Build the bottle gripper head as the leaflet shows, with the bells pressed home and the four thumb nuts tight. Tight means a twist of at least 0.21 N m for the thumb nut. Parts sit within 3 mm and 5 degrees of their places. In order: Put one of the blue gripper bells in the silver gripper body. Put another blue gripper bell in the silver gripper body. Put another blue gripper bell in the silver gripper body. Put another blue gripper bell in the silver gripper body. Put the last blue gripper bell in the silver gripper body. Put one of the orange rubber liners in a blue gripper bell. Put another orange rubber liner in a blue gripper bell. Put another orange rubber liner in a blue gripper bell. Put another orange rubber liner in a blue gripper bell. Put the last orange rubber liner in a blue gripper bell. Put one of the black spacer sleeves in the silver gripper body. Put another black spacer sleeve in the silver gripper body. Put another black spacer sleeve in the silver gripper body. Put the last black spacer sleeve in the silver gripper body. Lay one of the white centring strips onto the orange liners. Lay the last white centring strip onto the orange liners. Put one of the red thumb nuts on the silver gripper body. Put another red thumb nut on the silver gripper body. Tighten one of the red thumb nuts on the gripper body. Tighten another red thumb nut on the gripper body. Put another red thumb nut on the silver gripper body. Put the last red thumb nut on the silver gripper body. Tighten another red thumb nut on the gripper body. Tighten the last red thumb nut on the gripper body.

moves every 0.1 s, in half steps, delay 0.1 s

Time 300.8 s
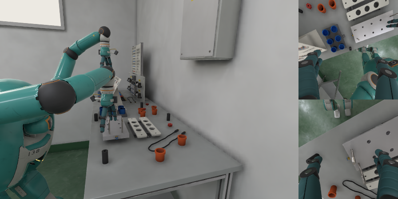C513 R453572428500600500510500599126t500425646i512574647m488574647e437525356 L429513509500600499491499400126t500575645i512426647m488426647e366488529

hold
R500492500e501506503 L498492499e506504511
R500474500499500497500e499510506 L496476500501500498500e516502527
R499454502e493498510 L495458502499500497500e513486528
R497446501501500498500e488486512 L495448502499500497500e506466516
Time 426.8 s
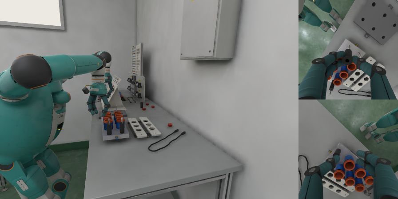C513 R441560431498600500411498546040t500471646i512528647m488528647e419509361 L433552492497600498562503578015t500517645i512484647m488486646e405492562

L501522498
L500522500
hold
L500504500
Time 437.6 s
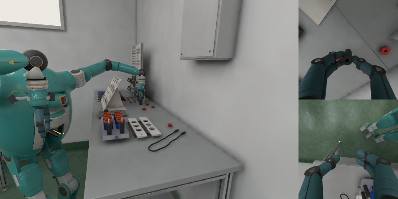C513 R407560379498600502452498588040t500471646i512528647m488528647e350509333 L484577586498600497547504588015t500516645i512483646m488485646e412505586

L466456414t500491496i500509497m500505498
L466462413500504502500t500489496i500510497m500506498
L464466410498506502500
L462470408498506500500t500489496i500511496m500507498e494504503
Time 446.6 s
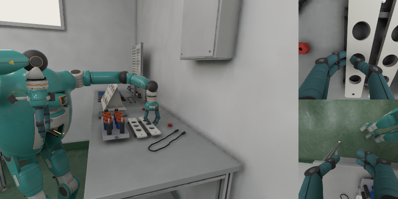C513 R407560379498600502452498588040t500471646i512528647m488528647e350509333 L506590482502600500405502468004t500511645i512490646m488490647e456525538

L451430485
L436434478
L428438475
L424440475
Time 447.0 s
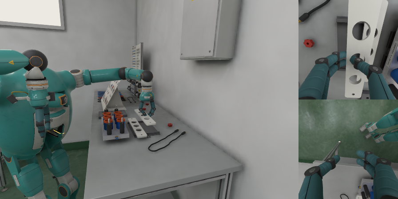C513 R407560379498600502452498588040t500471646i512528647m488528647e350509333 L497575478503600500405503468004t500511645i512490646m488490647e455518541

L424442475
L424442475e494466501
L422448475
L414462472
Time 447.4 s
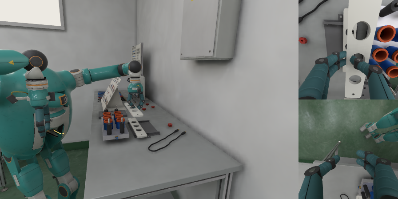C513 R407560379498600502452498588040t500471646i512528647m488528647e350509333 L480562473503600501405503469004t500511645i512490646m488490647e453511542

L410476470498500502500
L408490469
L408500469
L426512475
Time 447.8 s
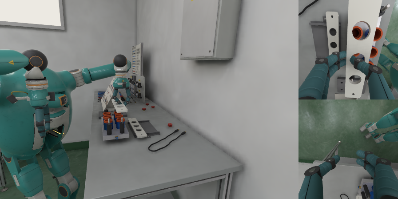C513 R407560379498600502452498588040t500471646i512528647m488528647e350509333 L460556466503600500405503469004t500511645i512490646m488490647e453508540

L445520483
L473516491
L492506497
hold
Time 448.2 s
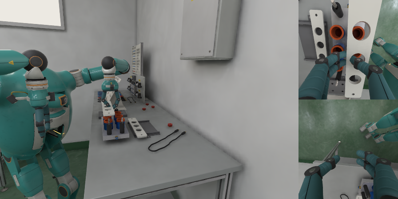C513 R407560379498600502452498588040t500471646i512528647m488528647e350509333 L448559462503600500405503468004t500511645i512490646m488490647e455508536

hold
L499512506500500504500e497500508
L499524510501500506500
L499522508501500506500
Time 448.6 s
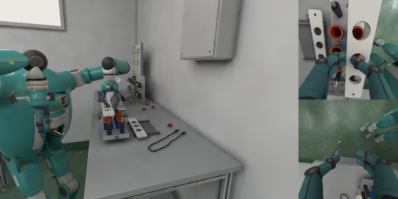C513 R407560379498600502452498588040t500471646i512528647m488528647e350509333 L448561463501600500405501468004t500511645i512490646m488490647e454509537

L500518502
L500514500
L498512500
hold
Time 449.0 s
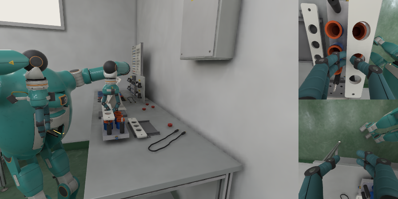C513 R407560379498600502452498588040t500471646i512528647m488528647e350509333 L448565464499600501405499468004t500511645i512490646m488490647e455511537

L500502500
hold
hold
L500506500
L500514500
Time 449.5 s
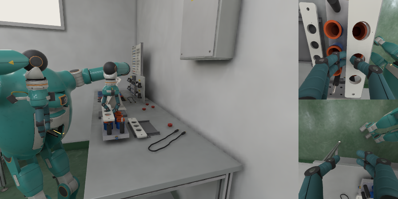C513 R407560379498600502452498588040t500471646i512528647m488528647e350509333 L448566464499600501405499468004t500511645i512490646m488490647e455511537

L500518500
L500516500
L500516500
L500516502t500486493i500511495m500511495
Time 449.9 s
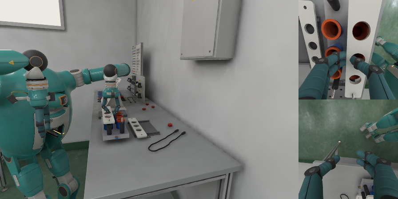C513 R407560379498600502452498588040t500471646i512528647m488528647e350509333 L448570463499600501405499468004t500511645i512490646m488490647e455513537

L498510502t500495498i500504499m500504499
L500502500t500501500i500499500m500499500
L500500500500502500500t500502500i500498500m500498500
Lt500503500i500497500m500497500
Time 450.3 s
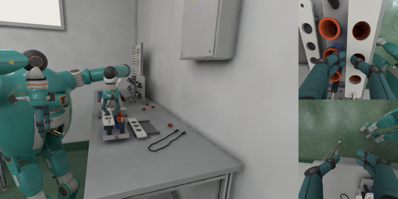C513 R407560379498600502452498588040t500471646i512528647m488528647e350509333 L448572464499600501405499469007t500512646i512489647m488489647e455514537

Lt500504500i500496500m500496500
Lt500505500i500495500m500495500
Li500494500
L504484500t500502500
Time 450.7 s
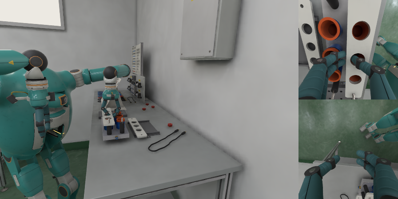C513 R407560379498600502452498588040t500471646i512528647m488528647e350509333 L448572464499600501405499469014t500516646i512486646m488486647e455514537

L508460501500500498500
L524452506t500502500i500496501m500497500
L545462512500500498500i500499500m500498500
L570480521t500501500
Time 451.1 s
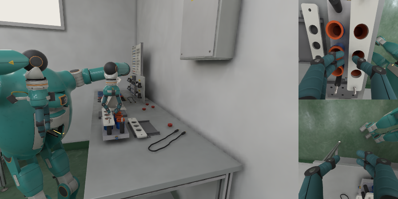C513 R407560379498600502452498588040t500471646i512528647m488528647e350509333 L450565464500600501405500469020t500518646i512481647m488483647e455511538

L586500526500500498500
L590520526e496508518
L588536524500500498500
L580550521
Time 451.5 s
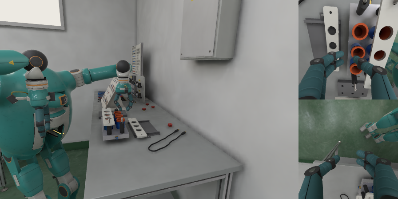C513 R407560379498600502452498588040t500471646i512528647m488528647e350509333 L467564469500600501405501469021t500520646i512481646m488481647e453512542

L572562521500502496500
L562560520
L549552515
L531532509
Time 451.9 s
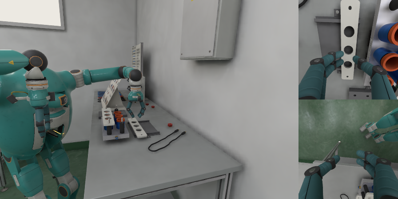C513 R407560379498600502452498588040t500471646i512528647m488528647e350509333 L484576474502600501405502470021t500520646i512481646m488481647e454518543

hold
L502502500500500498500
hold
hold
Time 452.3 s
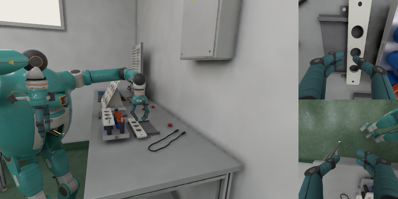C513 R407560379498600502452498588040t500471646i512528647m488528647e350509333 L488581476502600501405503470021t500520646i512481646m488481647e455520542

L498516500
L498540502498498500500
L498546502500496500500
L498534500500498500500
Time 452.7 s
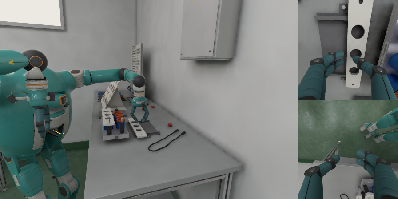C513 R407560379498600502452498588040t500471646i512528647m488528647e350509333 L488586476503600500405503469021t500520646i512481646m488481647e455523543

L498524500
L500520500t500499500m500501500
L500516500t500495500i500504500m500505500
Lt500495500
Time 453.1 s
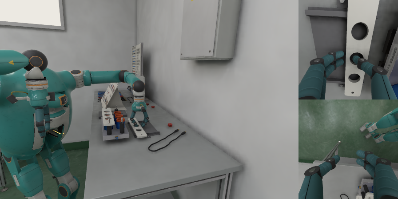C513 R407560379498600502452498588040t500471646i512528647m488528647e350509333 L487591476502600500405503468021t500519646i512481646m488481647e455524543

Lt500495500i500505500m500506500
Lt500495500i500505500m500506500
Lt500495500i500505500m500506500
Lt500495500i500505500m500501499
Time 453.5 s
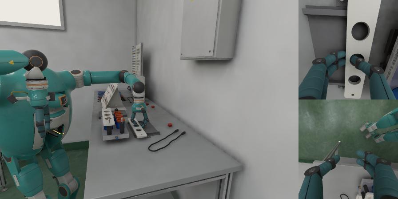C513 R407560379498600502452498588040t500471646i512528647m488528647e350509333 L487592476503600501405503468010t500513646i512486646m488487647e455525543

Lt500500499i500505500
Lt500494498i500503499m500506498
Lt500487494i500508496m500512496
L500480500t500480491i500513494m500516494
L498448500t500480489i500514493m500516493
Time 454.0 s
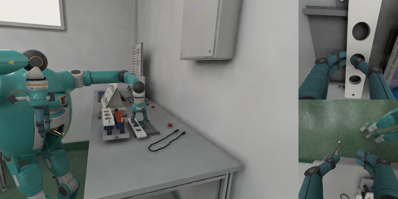C513 R407560379498600502452498588040t500471646i512528647m488528647e350509333 L487592476503600500405503468005t500511646i512489647m488489647e455525543

L486420495t500480490e496460502
L471406489e494452501
L461400486t500481490
L453404484
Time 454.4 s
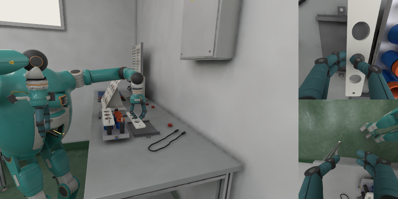C513 R407560379498600502452498588040t500471646i512528647m488528647e350509333 L484576475503600500405503469004t500510645i512490646m488490647e454517543

L444418481
L436436480
L436470480
L440502480
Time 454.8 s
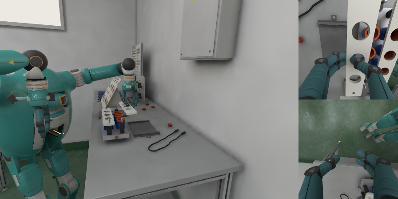C513 R407560379498600502452498588040t500471646i512528647m488528647e350509333 L472559471503600501405503469004t500510645i512490646m488490647e453510542

L459514486
L484508495
hold
hold
